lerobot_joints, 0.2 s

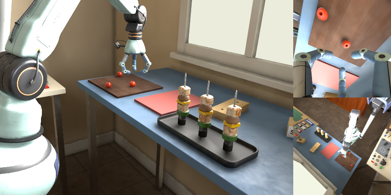R joints -31 22 91 -7 58 25, 432 262 82, 0 -2 -100, 99 17 0, 49, tips 0 -33 134, 28 16 133, -28 16 133. Torso joints 190. Base. Camera -32 -816 405, 41 84 -35, 90 -43 3
{"j1.pos": -31.5, "j2.pos": 21.9, "j3.pos": 91.1, "j4.pos": -7.5, "j5.pos": 58.4, "j6.pos": 25.2, "grip.pos": 35, "thumb_x.pos": 0.0, "thumb_y.pos": -32.6, "thumb_z.pos": 133.7, "index_x.pos": 28.3, "index_y.pos": 16.3, "index_z.pos": 133.5, "middle_x.pos": -28.1, "middle_y.pos": 16.5, "middle_z.pos": 133.4, "t1.pos": 189.8, "forward.pos": 0.0, "left.pos": 0.0, "turn_left.pos": 0.0}

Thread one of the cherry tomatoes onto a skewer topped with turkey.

{"j1.pos": -32.9, "j2.pos": 24.0, "j3.pos": 88.4, "j4.pos": -6.9, "j5.pos": 59.2, "j6.pos": 26.2, "grip.pos": 35, "thumb_x.pos": 0.0, "thumb_y.pos": -32.5, "thumb_z.pos": 133.7, "index_x.pos": 28.1, "index_y.pos": 17.0, "index_z.pos": 133.7, "middle_x.pos": -28.0, "middle_y.pos": 16.1, "middle_z.pos": 132.9, "t1.pos": 189.8, "forward.pos": 0.0, "left.pos": 0.0, "turn_left.pos": 0.0}
